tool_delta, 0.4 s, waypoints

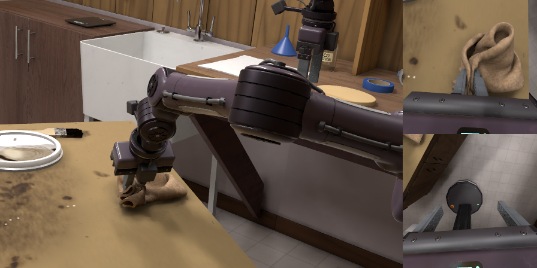R 258 327 1281, 0 100 0, 38 0 92, 110. L -80 545 1155, -19 87 46, 93 0 38, 13. Camera 1492, 4 34 94, 99 -11 0

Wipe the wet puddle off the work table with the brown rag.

R501500500500500500500 L510501507500500500494
